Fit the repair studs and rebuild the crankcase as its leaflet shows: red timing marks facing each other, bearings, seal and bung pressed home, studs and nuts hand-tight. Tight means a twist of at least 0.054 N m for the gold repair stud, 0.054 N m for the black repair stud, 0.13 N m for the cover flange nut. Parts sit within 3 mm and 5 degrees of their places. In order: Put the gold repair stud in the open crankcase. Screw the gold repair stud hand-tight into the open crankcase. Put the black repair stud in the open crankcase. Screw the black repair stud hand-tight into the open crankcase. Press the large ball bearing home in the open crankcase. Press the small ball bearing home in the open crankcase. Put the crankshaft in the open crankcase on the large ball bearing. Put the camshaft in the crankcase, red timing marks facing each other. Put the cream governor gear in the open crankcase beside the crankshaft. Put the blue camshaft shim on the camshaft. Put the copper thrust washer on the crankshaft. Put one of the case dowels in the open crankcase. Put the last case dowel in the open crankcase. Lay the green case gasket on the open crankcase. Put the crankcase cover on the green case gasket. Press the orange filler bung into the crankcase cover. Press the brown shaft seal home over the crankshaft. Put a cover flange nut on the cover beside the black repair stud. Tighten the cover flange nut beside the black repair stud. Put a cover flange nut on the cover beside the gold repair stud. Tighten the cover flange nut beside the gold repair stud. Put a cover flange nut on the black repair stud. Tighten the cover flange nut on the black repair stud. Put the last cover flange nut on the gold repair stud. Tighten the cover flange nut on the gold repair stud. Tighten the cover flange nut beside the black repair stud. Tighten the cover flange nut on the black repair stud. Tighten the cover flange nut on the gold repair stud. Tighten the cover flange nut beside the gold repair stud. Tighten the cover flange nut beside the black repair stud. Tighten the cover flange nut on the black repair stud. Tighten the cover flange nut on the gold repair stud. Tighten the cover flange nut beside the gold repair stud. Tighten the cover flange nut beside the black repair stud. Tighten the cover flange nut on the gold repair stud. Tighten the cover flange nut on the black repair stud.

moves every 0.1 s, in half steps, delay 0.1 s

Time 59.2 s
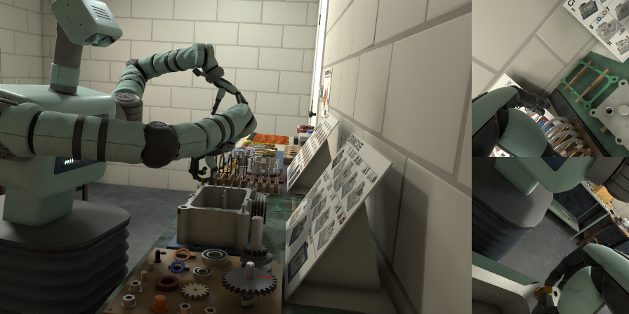C510 R482567528500600499412500548004t515525591i516545592m505537562e463532461 L496524589500600500401500511081t513510603i518411604m503410605e411496630

Rt501510496i502493495m500500497
R498496498500522500500
R498496498500566500500t501510496i501492496m500500497
R498496496500600498500m500500497
R498496496500610498500
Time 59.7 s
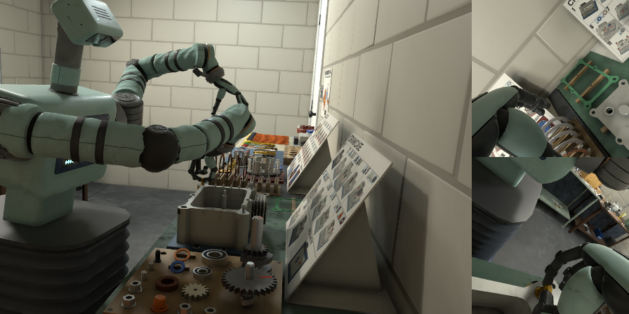C510 R482567528499600499426500567001t514527590i519544591m506537559e463534454 L496524589500600500401500511081t513510603i518411604m503410605e411496630

R500496496500612500500m500500497
R500498496502612500500e496484434
R498498496502612498500
R498498494502612500500m500500498e501450480
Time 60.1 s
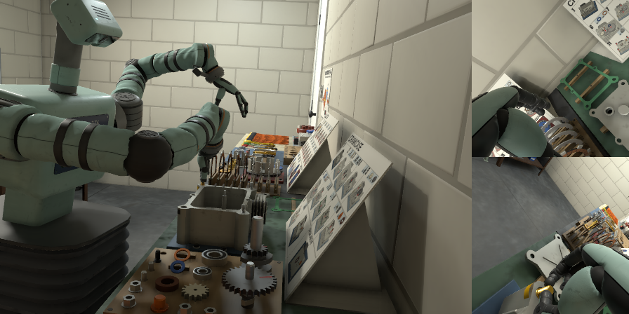C510 R483567528499600498501502600001t514527590i516545592m506537556e463533437 L496524589500600500401500511081t513510603i518411604m503410605e411496630

R498498494502612500500
R498498494502612498500
R497498492500612498500m500501498
R497498490500614498500
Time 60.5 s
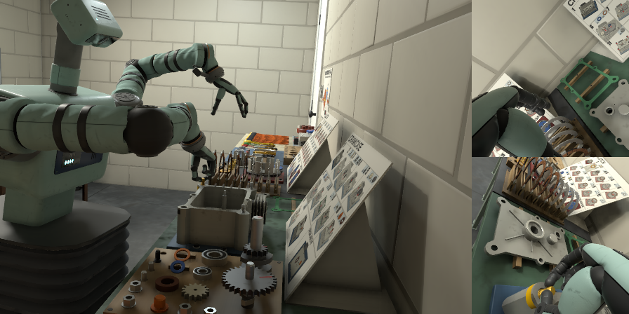C510 R483567528499600500576501565000t513528590i516545592m506537554e463520438 L496524589500600500401500511081t513510603i518411604m503410605e411496630

R497498490500614498500
R495498488500612498500t502506498i502490494
R493496486500592498500i502490494e476454586
R493494486498546498500i502491495e489488541
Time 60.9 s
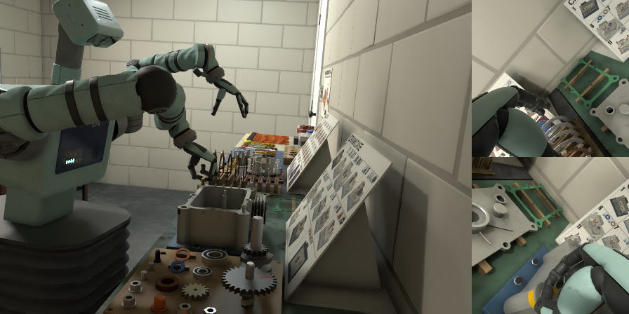C510 R483567528499600501599501485000t516533588i516544591m506538552e460502458 L497525590500600500401500511081t513510603i518411604m503410605e411496630

R491494487500512498500t500505498
Ri502492495
R489494487500500498500t499506497i502492495
hold
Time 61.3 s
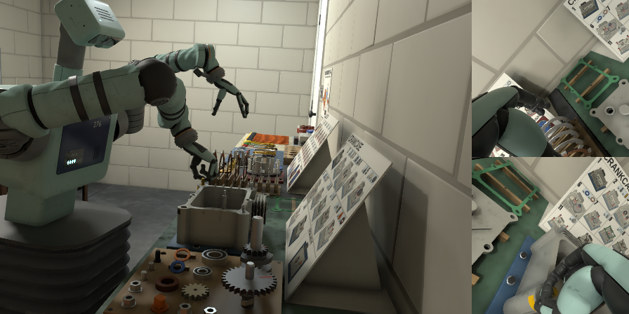C510 R484568528500600501594501465000t517533589i516542591m506538552e459500464 L497525589500600500401500511081t513510603i518411604m503410605e411496630

R494496494i502491495
R494496494502500500500
Rt500507497
R494496494
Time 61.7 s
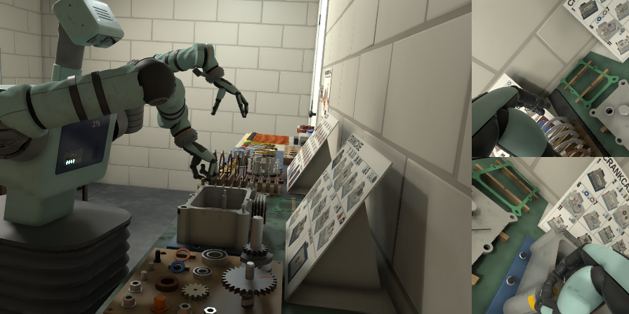C510 R484567528500600501594500465000t516533589i516542591m506538552e459500464 L496524589500600500401500511081t513510603i518411604m503410605e411496630

R496496498i502491494
hold
hold
hold
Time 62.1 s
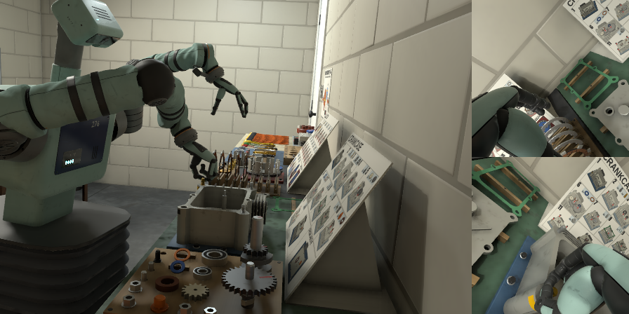C510 R483567528500600501594501465000t516533589i516541591m506538552e459501465 L496524589500600500401500511081t513510603i518411604m503410605e411496630

R498498498
hold
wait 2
R493496492500498500500
R489496487498490500500t499505498i501495496m500500502
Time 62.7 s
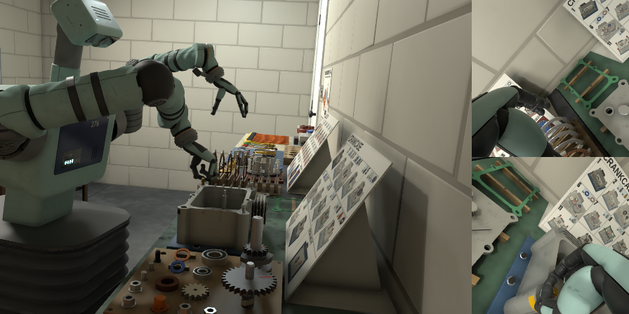C510 R483567528500600501594501465000t516533589i516541591m506538552e459501465 L496524589500600500401500511081t513510603i518411604m503410605e411496630

R491496489498460500500t499499500i500503499m500499506
R491496489500426500500t498493501i498511500m500497507
R495496490502412500500t498491502i497512501m500499507
R499496490502408500500t499492501i498511500m500500505
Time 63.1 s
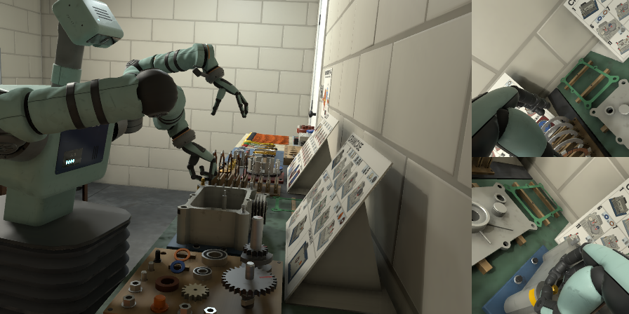C510 R482567528499600500600501503000t515530590i516546590m506536558e462506456 L496524589500600500401500511081t513510603i518411604m503410605e411496630

R502496494502406500500i498508501
R500498502502406500500t500499500i500502500
R498498504502406500500i500499500
R498496504502406500500
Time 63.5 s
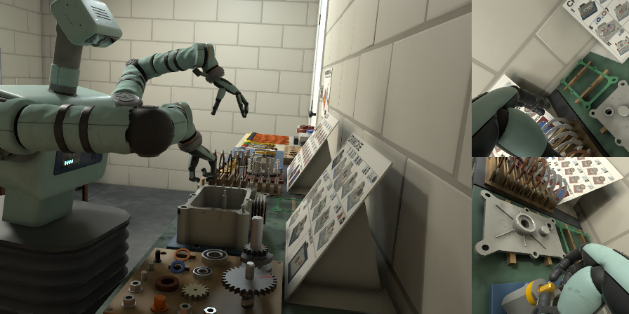C510 R482567527499600499574501568009t515525590i514556592m506536562e463522439 L496524588500600500401500511081t513510603i518411604m503410605e411496630

R498496502502406500500e495554484
R498496500502414500500
R498496498502446500500
R498496498
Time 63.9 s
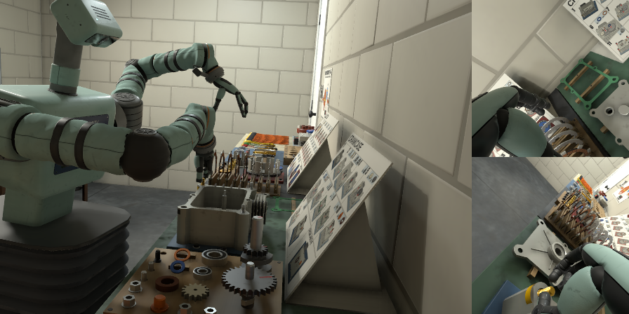C510 R483567528499600499517501598008t515525591i515554591m506536562e463532435 L496524589500600500401500511081t513510603i518411604m503410605e411496630

hold
hold
Rt500504500i500495500
hold
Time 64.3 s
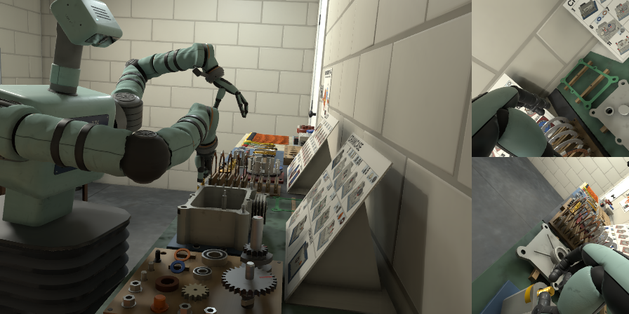C510 R482567528499600499514501599008t515525591i515554591m506536562e463533435 L496524589500600500401500511081t513510603i518411604m503410605e411496630

Ri501495500
Rt500498500i501495500
Ri501495500
Ri500495500
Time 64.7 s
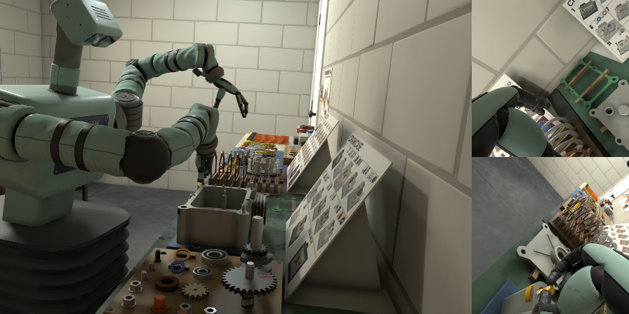C510 R482567528499600500514501599003t515527591i516548592m506536562e463533435 L496524589500600500401500511081t513510603i518411604m503410605e411496630

Ri500495500
Rt500503499i500499499
Rt501507498i501496497m500500498
Rt501510496i502493495m500500497
R498498498500526500500t501509496i502492495
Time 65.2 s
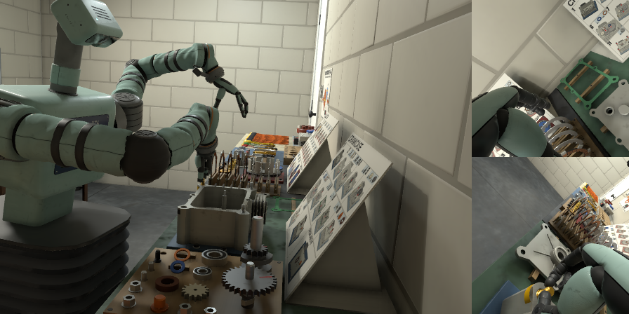C510 R483567528499600499514501599002t515527590i516545592m506537562e463533435 L496524589500600500401500511081t513510603i518411604m503410605e411496630

R498498496500570500500m500500497e502470494
R498498496500598500500t500507497i498494497m500500497
R498496498500608500500t501507497
R500496498500612498500t502507497i498496497m500500497
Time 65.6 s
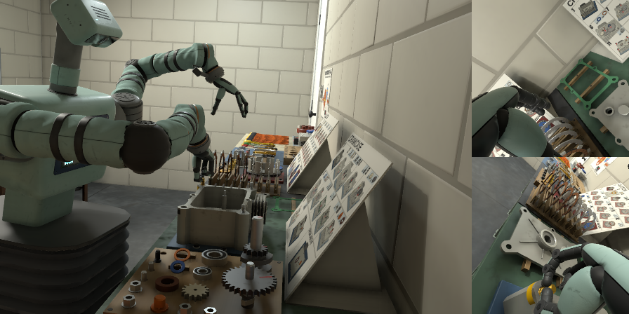C510 R482567528499600499556501583000t514530589i520542590m506537558e463527435 L496524589500600500401500511081t513510603i518411604m503410605e411496630

R504496494500612498500i500494496
R503496492502610500500t501507498i501493496m500500498
R499496490500610500500m500500498
R499496488500586498500t501508497i501493496m500501498
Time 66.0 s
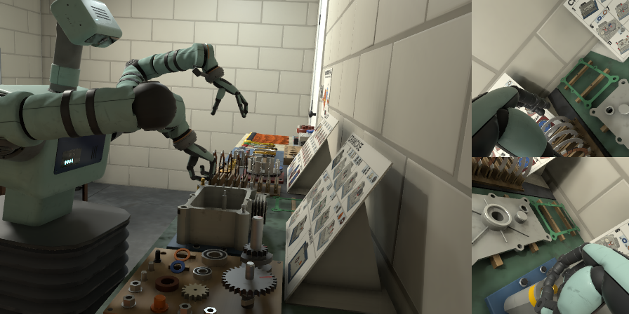C510 R482567528499600501599501513000t515532589i517541590m506537555e463509450 L496524589500600500401500511081t513510603i518411604m503410605e411496630

R497496486500542498500t501509496
hold
R497496492502500500500t501510496
hold
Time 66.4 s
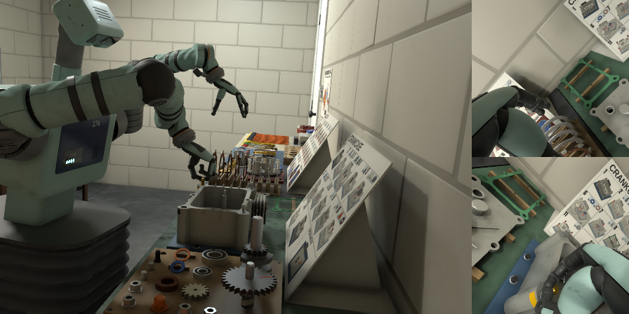C510 R483567529501600500597499474000t515532590i517540590m506538553e459501462 L496525590500600500401500511081t513510603i518411604m503410605e411496630

hold
hold
hold
R498496496500500500500
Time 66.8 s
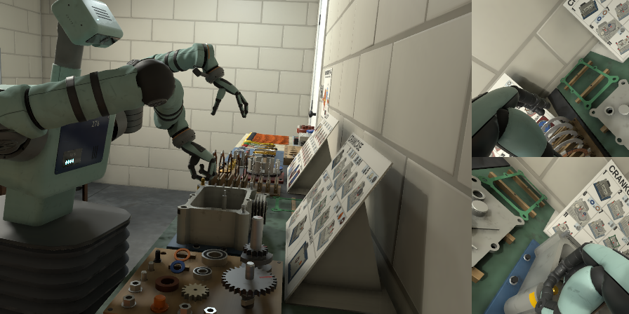C510 R483567529501600501597499475000t515532590i516540591m506538553e459501462 L496524589500600500401500511081t513510603i518411604m503410605e411496630

hold
Ri502492494
hold
hold
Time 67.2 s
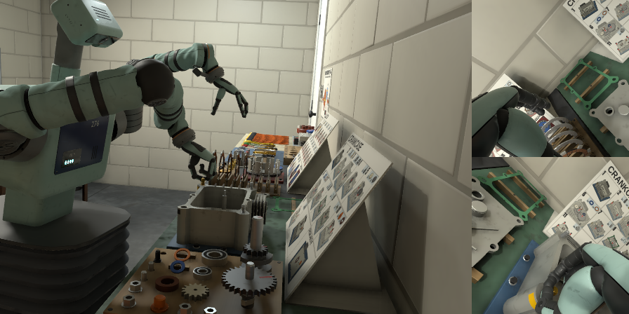C510 R483567529502600500597498474000t515532590i516540591m506538553e459501463 L496524589500600500401500511081t513510603i518411604m503410605e411496630

R498496498500500500500
hold
R496498498
hold
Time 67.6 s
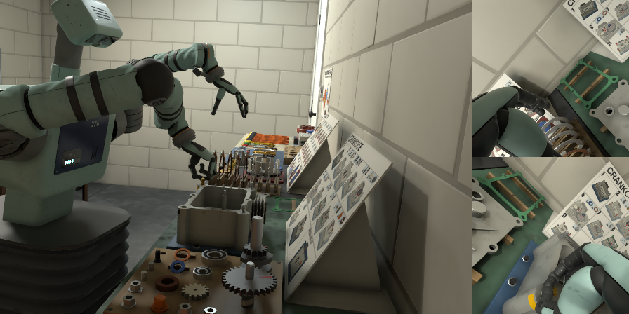C510 R483567529502600500597498474000t515532590i516540591m506538553e459501463 L496524589500600500401500511081t513510603i518411604m503410605e411496630

R498496498500500500500
hold
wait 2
R496498494502498502500
R493500490502488504500t501505497i501498497m500500502
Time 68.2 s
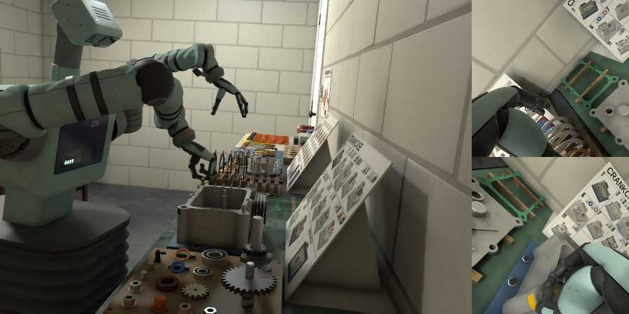C510 R483567529502600500597498474000t515532590i516540591m506538553e459500463 L496524589500600500401500511081t513510603i518411604m503410605e411496630

R495500490500450504500t500498500i499507500m500499506
R497500490500410504500t500493501i498513501m500500507
R501500492502390504500t499492501i498512501
R503498492502386502500i498512502m499500505
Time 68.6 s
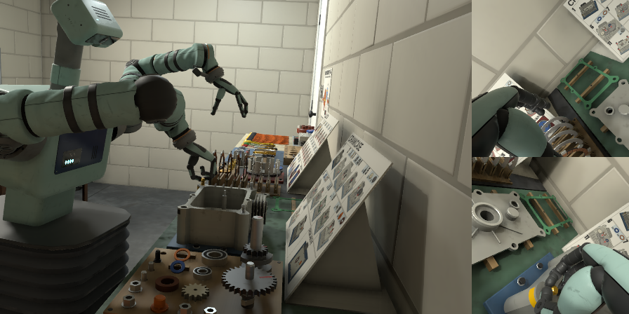C510 R482567528499600500598501522000t515529590i516547590m506537559e462508451 L496524589500600500401500511081t513510603i518411604m503410605e411496630

R502498496502384500500t500497500i499506501
R498498502504392498500i499501500
R498496504504434498500i500499500
R498496502504478500500
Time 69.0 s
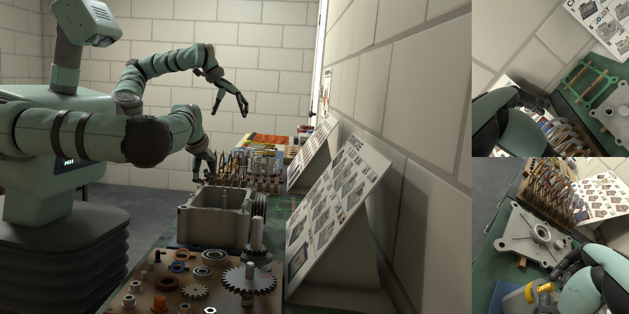C510 R483568527499600500553501585008t515525590i514555592m505537563e463526435 L496524588500600500401500511081t513510603i518411604m503410605e411496630

R496496500502496500500i500499500
R498496496
Rt500502500i500497500
Rt500504500i501495500
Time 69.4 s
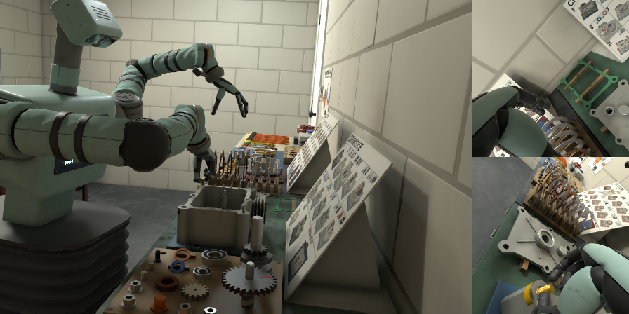C510 R483567528499600500549500587008t515525590i515554592m505537563e463527434 L496524589500600500401500511081t513510603i518411604m503410605e411496630

Rt500504500i501495500
Ri501495500
Rt500497500i500495500
Ri500495500
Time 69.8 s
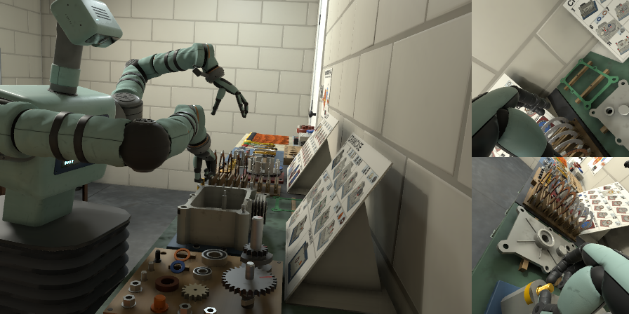C510 R483567527499600500549500587003t515528591i516549592m505537563e463528434 L496524589500600500401500511081t513510603i518411604m503410605e411496630

Ri500495500
Rt500501499i500498499
Rt500505498i501496497m500500498
Rt501509497i502493495m500500497
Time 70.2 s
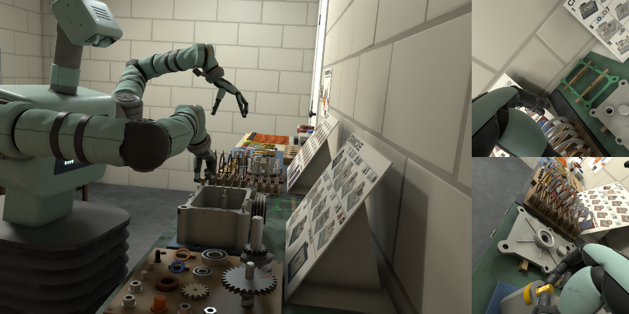C510 R483567528499600500549500587003t515525590i516546592m505537562e463528434 L496524589500600500401500511081t513510603i518411604m503410605e411496630

R496498498500506500500t500506498i501495497
R496498498500536500500i501494496m500500497
R496496496500566500500t500505498
R496496496500580500500t501506497i501493495m501500497
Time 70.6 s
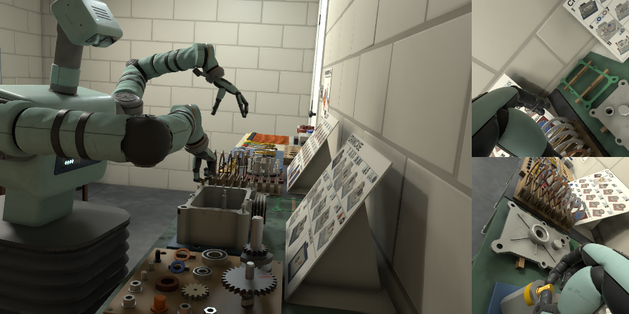C510 R483568528499600500564500577001t514528590i516546592m505537559e463525434 L496524589500600500401500511081t513510603i518411604m503410605e411496630

R496498496500584500500t502506497i501492495
R496496496498584500500m500500497
R494496496498578500500
R494496496500548498500m500500498
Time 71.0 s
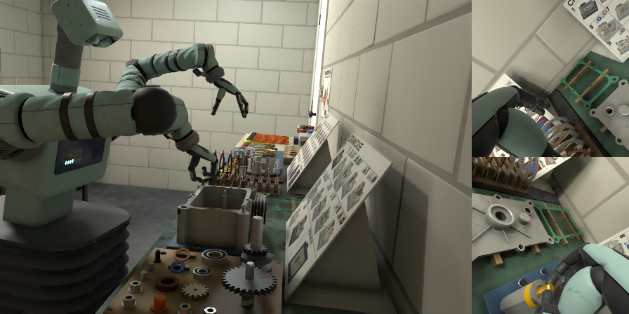C510 R483568527499600501597501524001t513528589i516546591m505537556e463513445 L496524589500600500401500511081t513510603i518411604m503410605e411496630

R494494498500516498500m500500498
hold
hold
Rt502505498i501494497m500501499
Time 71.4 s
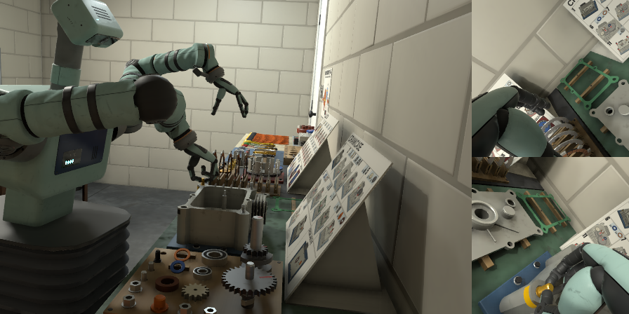C510 R483567527500600501599500510000t513528589i516546591m505537554e462508450 L496524589500600500401500511081t513510603i518411604m503410605e411496630

Rt500502499i500498499m500501500
Rt500499500i500501500m500500501
Rt500498500i500501500
Rt500497500i500502500
Rt500497500i500502499
R498498498t500497500i500504499
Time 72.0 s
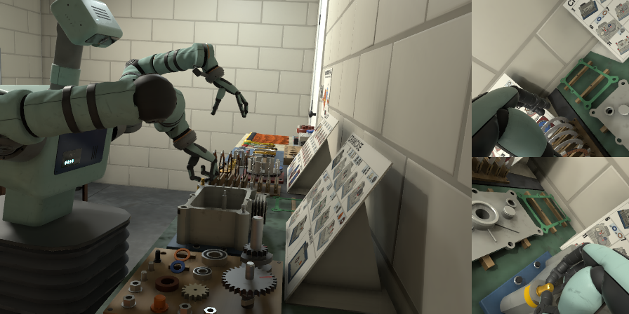C510 R483567527500600501599500510003t513527589i515548592m505537554e462508450 L496524589500600500401500511081t513510603i518411604m503410605e411496630

Rt500499500
R498498498500496500500i499504500m500500502e504516494
R498498500500466500500t501501501m500499505e508540467
R498498502500436500500m500500505
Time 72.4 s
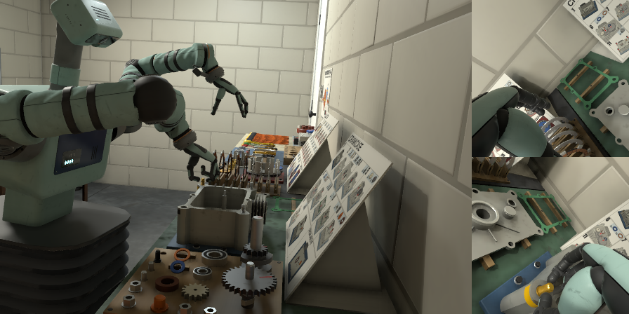C510 R483567527499600501599500512007t513524589i515552591m505537555e463509450 L496524589500600500401500511081t513510603i518411604m503410605e411496630

R498498500500424500500m500500505
R498498500502420500500m500500504
R498498500502420500500m500500502
R500498500502426500500m500500502
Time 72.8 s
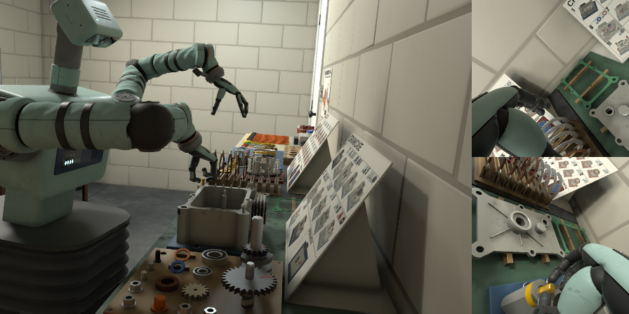C510 R483568527499600500579501561007t514525590i515553591m505536561e463521438 L496524589500600500401500511081t513510603i518411604m503410605e411496630

R498498502502454500500
R498496500
hold
hold
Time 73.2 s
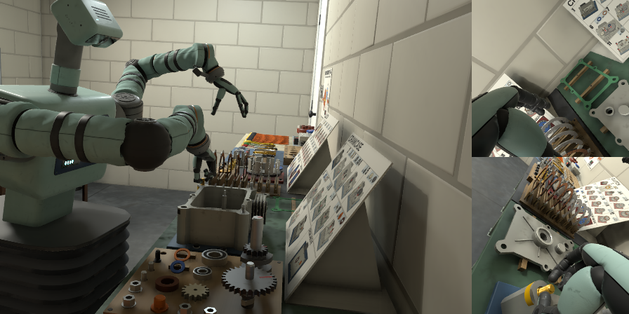C510 R483568528499600500552500585007t514525590i515554591m505536563e463527434 L496524589500600500401500511081t513510603i518411604m503410605e411496630

Rt500502500i500498500
Rt501504500i501495500
hold
Rt500499500i500495500
Rt500498500i500495500
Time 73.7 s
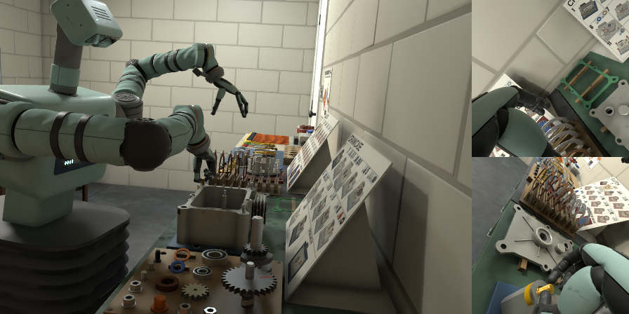C510 R483568528499600501553500585004t515527591i515550592m505536563e463527434 L496524589500600500401500511081t513510603i518411604m503410605e411496630

Ri500495500
Ri500495500
Rt501505498i501497498
Rt501512494i502491493m500500498
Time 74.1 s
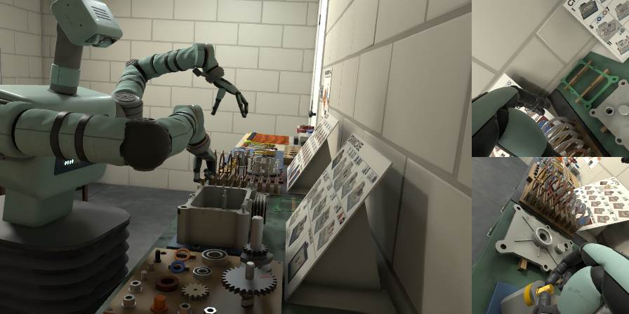C510 R483568528499600501553500585003t514525591i516545592m505536563e463527434 L496524589500600500401500511081t513510603i518411604m503410605e411496630

Rt502514493i503489491m500500497
R498496498500504500500t501514494i502488492
R496498498500530500500t501511496i502489494m500500497
R498498496500558500500m500500497
R498498496498570500500t502512494i502488492
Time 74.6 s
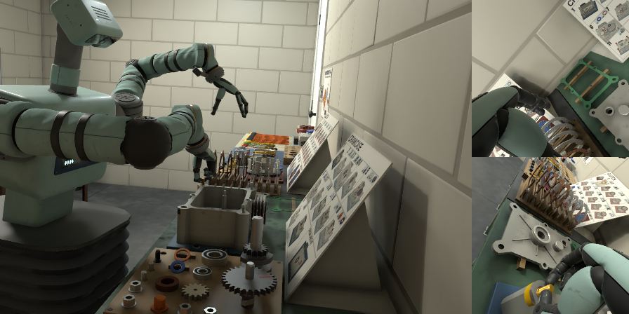C510 R483568528499600501561500579000t514528590i516545592m505536559e463526435 L496524589500600500401500511081t513510603i518411604m503410605e411496630

R498498494498572500500t503514492i503486490m500500497
R498498494500574500500t504516491i504484488
R496498494500568500500t505518489i504483486m500500497
R496498496500542498500t505516491i503484488
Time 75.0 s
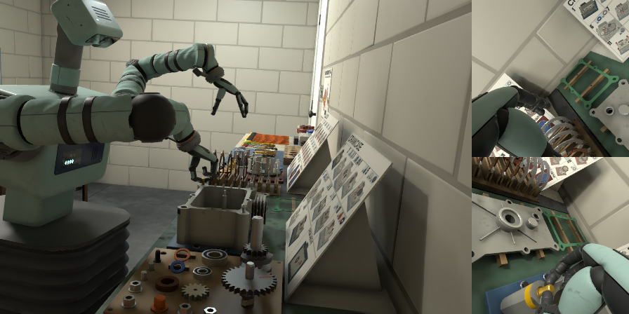C510 R483568527499600501593501536000t512528590i516545592m506536556e463515443 L496524589500600500401500511081t513510603i518411604m503410605e411496630

Rt505514493i503486491m500500498
R496498498498502500500t506516491i504484488m500501498
Rt506518489i504483486
Rt507520487i505481484m500501499
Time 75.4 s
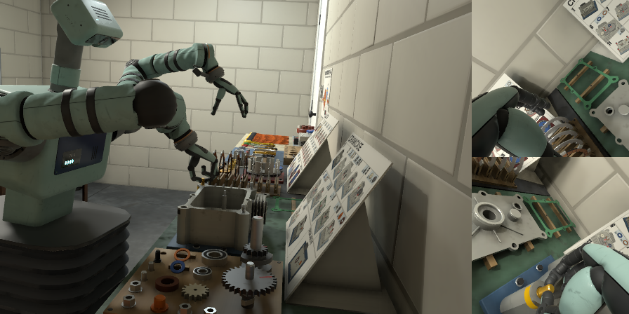C510 R483568527500600501598500518000t512528590i516545592m506537554e463510448 L496524589500600500401500511081t513510603i518411604m503410605e411496630

Rt505517490i503484488
Rt502506498i501494497
Rt500499500i500501500
Rt500498500
Rt500497500i499502500
R498498498t500497500i499503500
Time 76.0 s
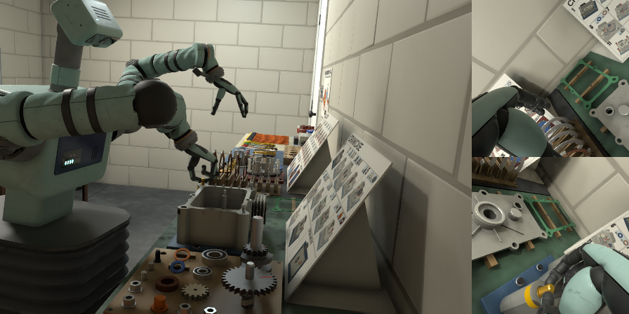C510 R483568527499600501598500518002t511527590i516546592m506538553e463510449 L496524589500600500401500511081t513510603i518411604m503410605e411496630

Rt500495500i499507500m500499502
Rt502497500i499507499m500499505
Rt503500500m500499507
Ri500502500m500499506
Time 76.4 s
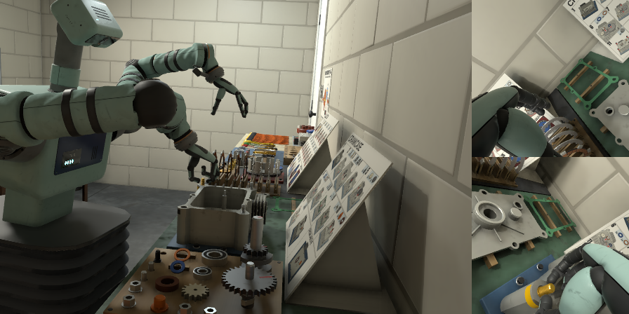C510 R483568527499600500598501518009t512523590i515552592m506537554e463510449 L496524589500600500401500511081t513510603i518411604m503410605e411496630

R498496498500492500500m500500505
R498498500500454500500t501501500
R498498500502412500500
R498498498502394500500e499582430
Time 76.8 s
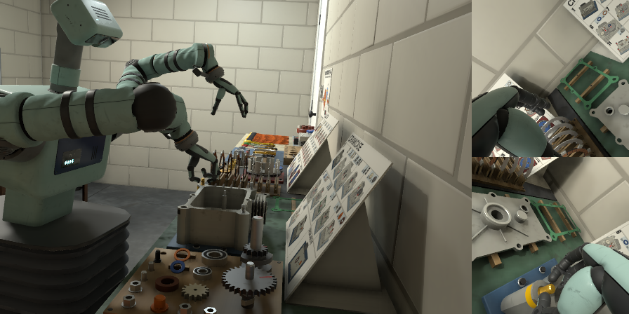C510 R483568527499600500594501533008t514524590i515554592m506536561e463514445 L496524589500600500401500511081t513510603i518411604m503410605e411496630

R498496500502400500500
R498496500502438500500m500500501
R498496502502478500500
hold
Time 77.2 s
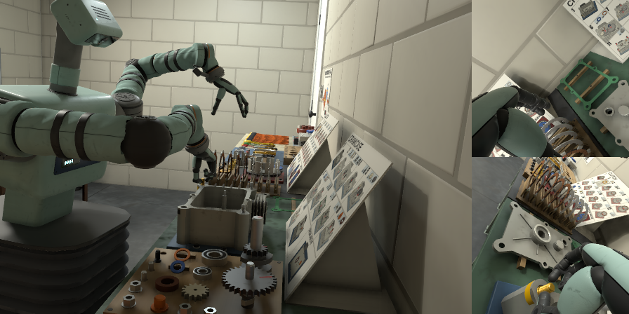C510 R483568527499600500554501584008t515525590i515554592m506536562e463526434 L496524588500600500401500511081t513510603i518411604m503410605e411496630

hold
hold
hold
R498498496
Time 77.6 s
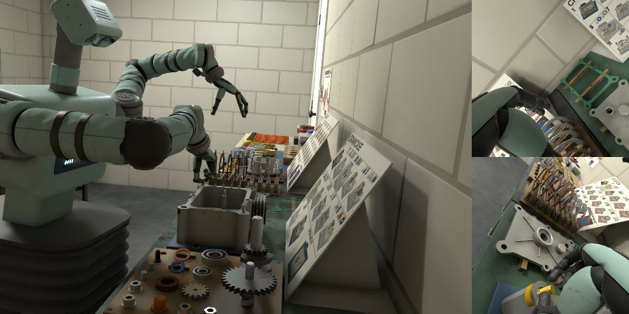C510 R483568528499600500553501585008t515525590i515554592m506536563e463527434 L496524589500600500401500511081t513510603i518411604m503410605e411496630

R498498496
hold
hold
Rt500504500i500495500
hold
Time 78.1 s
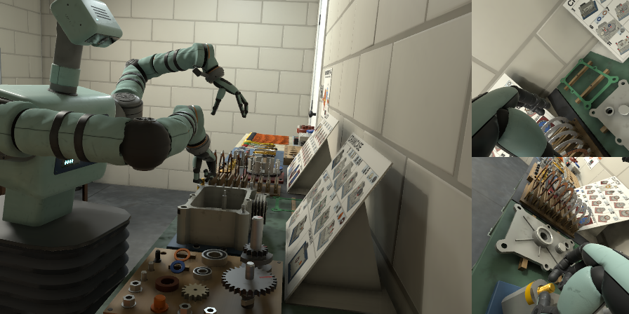C510 R483568528499600500553501585008t515525590i515554592m506536563e463527434 L496524589500600500401500511081t513510603i518411604m503410605e411496630

Ri501495500
Rt500498500i501495500
Rt500497500i501495500
Ri500495500
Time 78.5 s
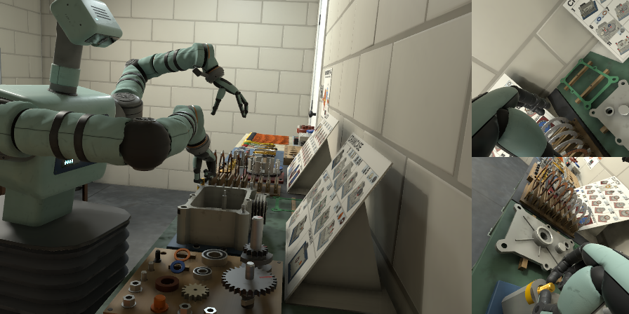C510 R483568527499600500553500585003t515527590i516549592m506536563e463527434 L496524589500600500401500511081t513510603i518411604m503410605e411496630

Rt500499500i500499499
Rt501509496i502492494m500500498
Rt502518491i504485488m500500497
R498496496t502520489i503483487
